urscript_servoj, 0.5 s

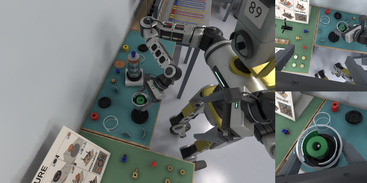R joints 89 35 -95 135 -140 88 93, 417 -63 161, 70 12 -71, 18 -98 0, 75. L joints 147 65 -85 128 -56 88 -139, 291 170 426, 50 -32 -80, -54 -84 0, 110. Torso joints 440. Base. Camera 511 325 867, -11 -53 -84, -98 21 -1
servoj([1.5581, 0.6034, -1.6659, 2.3593, -2.4381, 1.5334, 1.6189]) # right
rq_move(82) # right
servoj([2.5728, 1.1307, -1.4771, 2.2263, -0.9776, 1.5352, -2.4339]) # left
rq_move(0) # left
set_torso([0.440])
set_base([0.000, 0.000, 0.0000])

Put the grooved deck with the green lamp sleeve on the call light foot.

servoj([1.5434, 0.6023, -1.7117, 2.3539, -2.4844, 1.5144, 1.6405]) # right
rq_move(107) # right
servoj([2.5719, 1.1303, -1.4778, 2.2293, -0.9789, 1.5330, -2.4318]) # left
set_torso([0.441])
set_base([0.000, 0.000, -0.0002])
